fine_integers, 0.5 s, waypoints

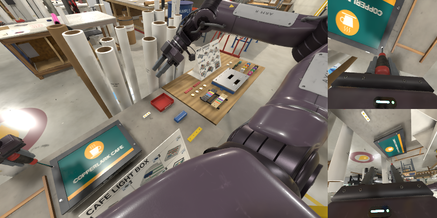R 510 -248 1310, 16 69 -71, -97 23 0, 47. L 535 383 1090, 0 0 -100, -45 89 0, 29. Base. Head -32 50. Camera 120 -42 1579, 54 -34 -77, -53 -85 0
51029,-24777,130989,-15189,19226,6319,4657,53455,38295,108992,7259,-30565,32,2900,0,0,0,-5573,8791

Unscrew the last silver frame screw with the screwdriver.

51094,-24730,130984,-15187,19227,6333,4657,53377,38298,108727,10410,-29627,22,31,-22,2,2,-5573,8791
